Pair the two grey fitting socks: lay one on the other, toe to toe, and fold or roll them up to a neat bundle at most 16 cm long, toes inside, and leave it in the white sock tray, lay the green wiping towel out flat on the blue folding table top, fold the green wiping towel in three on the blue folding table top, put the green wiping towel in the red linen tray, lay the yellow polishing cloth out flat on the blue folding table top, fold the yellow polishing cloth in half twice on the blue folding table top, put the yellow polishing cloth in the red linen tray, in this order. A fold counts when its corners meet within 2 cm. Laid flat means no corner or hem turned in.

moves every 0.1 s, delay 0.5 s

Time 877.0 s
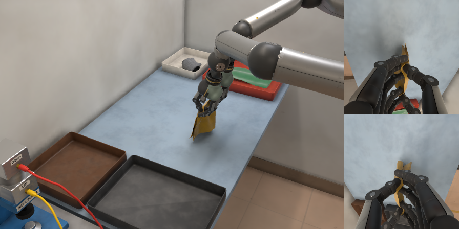C535 R540698558479597507586522453000t500489644i523494644m500507648r477498646e621595570 L527698534483598512414479547001t500511644i523505644m500493648r477503645e559607457

R510503496501500502500 L509503495501500502500
R510503496501500502500 L509502494501500502500
R510502495501500502500 L510503494501500502500
R510502495 L510502494
R510502495501500501500 L510502494501500501500
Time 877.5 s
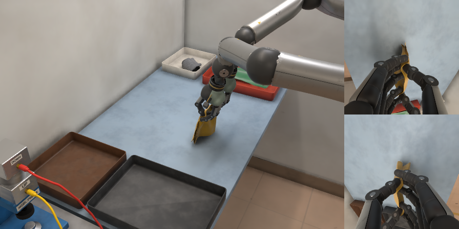C535 R543702556476597509585526454000t500489644i523494644m500507648r477498646e623596572 L530702532480597514415475547001t500511644i523505644m500493648r477503645e558609454

R510502496501500502500 L509502495501500502500
R510502495 L509503495
R509503495500500502500 L509502495501500501500
R510504495501500502500 L509502494501500502500
R510504495 L510503495501500502500
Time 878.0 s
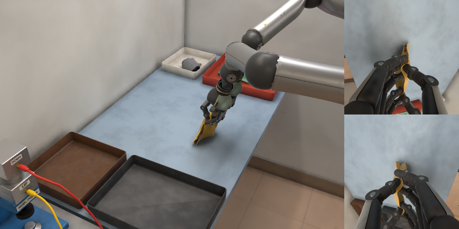C535 R547704554473596511584529454000t500489644i523494644m500507648r477498646e624596575 L535704530477596516416472546001t500511644i523505644m500493648r477503645e556609449

R510504496501500502500 L510504495501500502500
R509504496501500502500 L509505496501500502500
R509505496501501502500 L508505496501500502500
R508506496501500502500 L508505495501500502500
R507507496501500502500 L508505495501500502500
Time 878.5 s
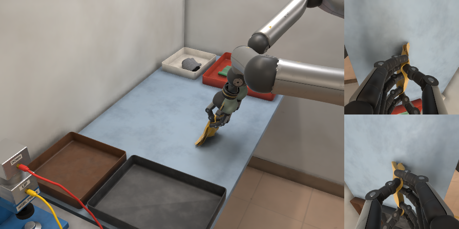C535 R552706551470595512583532455000t500489644i523494644m500507648r477498646e626597577 L539706527474595517417468546001t500511644i523505644m500493648r477503645e555610447

R508507496501500502500 L507506496502500502500
R508506496502500503500 L507507497502500502500e499503500
R508506497 L507507496501500502500
R507507497501500502500 L507507496501500502500
R507506496501500502500 L507507496501500502500
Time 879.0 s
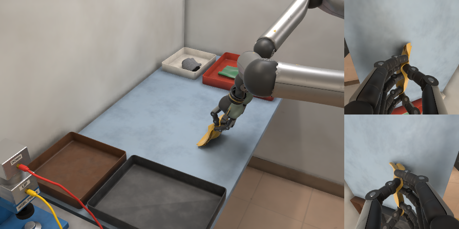C535 R556709549467593514582536455000t500489644i523494644m500507648r477498646e626598578 L544709525470593519418465545001t500511644i523505644m500493648r477503645e555612445

R507506496501500502500 L507507496501500503500
R506506497501500503500 L507507496
R507507497 L507507496501500502500
R507507497501500502500e500512503 L507506496502500502500
R507507496502500502500e501515504 L507506496502500502500
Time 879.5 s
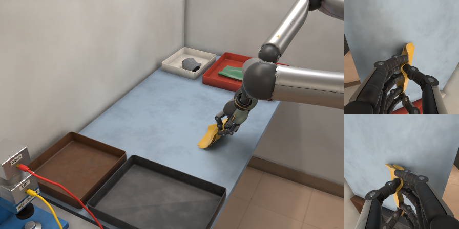C535 R559713547463591517580541456000t500489644i523494644m500507648r477498646e626601578 L547713524467592522420460544001t500511644i523505644m500493648r477503645e554614444

R507507496501500502500 L507507496501500502500
R508507497501500502500e500513503 L508508496501500502500
R508506498501500502500 L508507497501499502500
R508507497501500502500 L507506497501499502500
R507507496501500502500 L507507496501500502500
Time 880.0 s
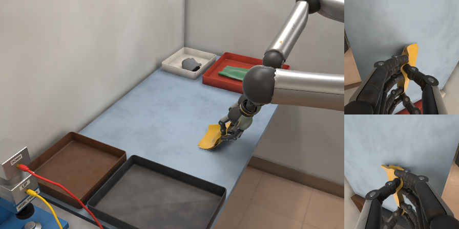C535 R563717545459589518579545457000t500489644i523494644m500507648r477498646e626605579 L550717522463590524421456543001t500511644i523505644m500493648r477503645e554617444

R508507496501500502500 L508507495501500502500
R508506496501500502500 L508506495501500502500
R508506496501500502500 L507506496501500502500
R507506497501501502500 L507506496501500502500
R507507497501500502500 L508507496501500502500
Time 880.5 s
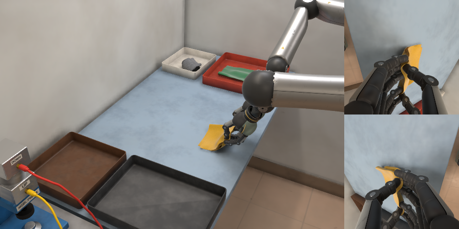C535 R566721544456588520577548458000t500489644i523494644m500507648r477498646e626610580 L554721520460588525423453542001t500511644i523505644m500493648r477503645e555620444

R508507496501500502500e500511500 L507507496501500502500
R508506496e502513502 L506506496
R507507497501500501500e503515503 L507506496500500501500
R507507497 L507506496
R508506497 L508506495
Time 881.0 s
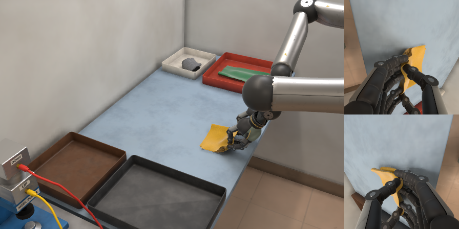C535 R569725542453586522575552459000t500489644i523494644m500507648r477498646e625614579 L557725518457586527424449541001t500511644i523505644m500493648r477503645e555623445

R508503496 L508504495
R510502495 L508502495
R509500495 L508501495
R507499496 L507500496
R505499497 L505499498
